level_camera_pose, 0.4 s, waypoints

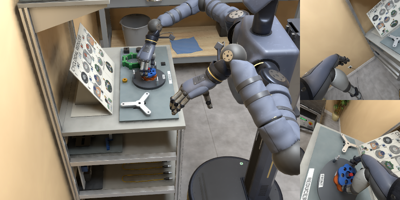R -28 977 1382, 0 100 -1, -47 -1 -88, 63, tips 14 6 124, 24 84 125, 6 85 125, -10 43 56, -22 41 51. L 120 717 814, 0 100 0, 100 0 3, 96, tips 15 12 123, 21 -106 124, 4 -106 125, -13 -107 122, -28 -104 102. Base. Camera 1053, -1 65 76, 100 2 0
R493744596500600499453499412063t500500500i500500500m500500500r500500500l500500500 L530679453500600500600500503096t500500500i500500500m500500500r500500500l500500500 B500500500

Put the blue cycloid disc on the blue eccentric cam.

R493746596500600499453499412049t503538493i499483498m500484496r500499500l501500500
